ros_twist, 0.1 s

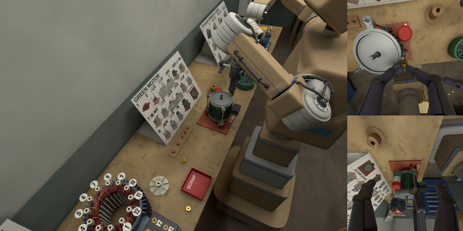R 312 -117 181, 5 54 -84, -100 9 0, 126, tips 0 -75 146, 0 74 147. L 278 -12 177, 0 0 -100, -8 -100 0, 1, tips 0 8 143, 0 -9 144. Base. Camera 124 745 862, 37 -54 -76, -87 -48 -9

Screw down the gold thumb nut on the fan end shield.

right_twist: {linear: {x: 0.000, y: -0.003, z: 0.000}, angular: {x: 0.00, y: 0.00, z: 0.00}}
right_gripper: {position: 0.126}
right_thumb: {thumb_x: 0.000, thumb_y: 0.000, thumb_z: 0.000}
right_index: {index_x: 0.000, index_y: 0.000, index_z: 0.000}
left_twist: {linear: {x: 0.000, y: 0.000, z: 0.000}, angular: {x: -0.03, y: -0.02, z: -1.53}}
left_gripper: {position: 0.000}
left_thumb: {thumb_x: 0.000, thumb_y: -0.010, thumb_z: -0.002}
left_index: {index_x: 0.000, index_y: 0.000, index_z: 0.000}
cmd_vel: {linear: {x: 0.000, y: 0.000}, angular: {z: 0.00}}
